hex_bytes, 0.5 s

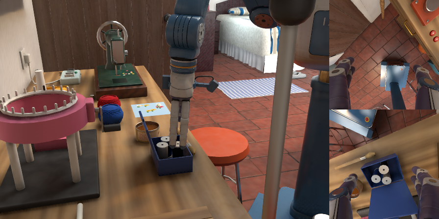R 31 323 685, -5 100 2, -9 2 -100, 123, tips 0 -70 147, 12 70 147, -12 69 148. L 406 220 296, 0 100 0, -85 0 53, 126, tips 0 75 145, 12 -74 147, -12 -74 147. Camera 424, -1 37 93, 100 2 0

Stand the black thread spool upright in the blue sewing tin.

8708276C98008008000008007EC803800800800800800800800800800800800800000800800800800800800800800800
